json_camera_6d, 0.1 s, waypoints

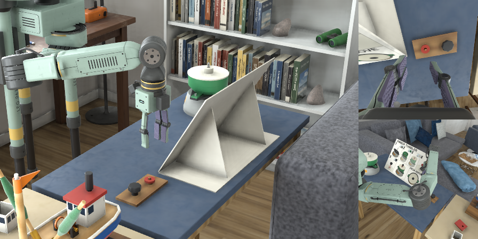R -70 50 1626, -1 90 43, -69 30 -66, 47. Base. Camera 862, 1 -91 -42
{"arm": {"position": [-0.070, 0.050, 1.626], "rotation": [0.727, 0.302, -0.616, -0.686, 0.301, -0.662], "gripper": 0.047}, "base": [0.000, 0.000, 0.000]}

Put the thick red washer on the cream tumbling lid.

{"arm": {"position": [-0.079, 0.109, 1.627], "rotation": [0.739, 0.291, -0.607, -0.673, 0.296, -0.677], "gripper": 0.047}, "base": [0.000, 0.000, 0.000]}
